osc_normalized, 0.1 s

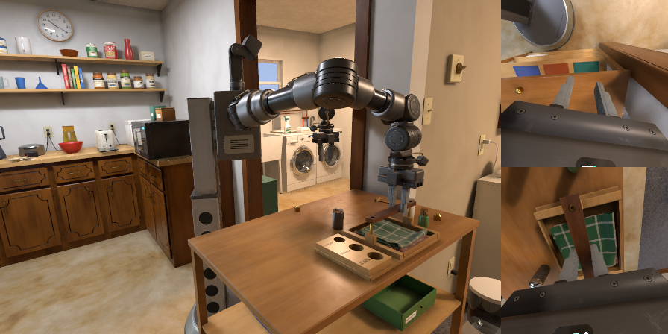R 507 -505 962, 0 0 -100, 51 -86 0, 23. L 439 -33 1027, 0 0 -100, 97 22 0, 38. Base. Camera 35 -1269 1273, 5 98 -21, 100 -6 -4

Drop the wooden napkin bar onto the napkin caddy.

[0.000, 0.006, -0.012, 0.000, 0.000, 0.000, 1.00, 0.000, 0.000, 0.000, 0.000, 0.000, 0.000, 0.31, 0.000, 0.000, 0.000]
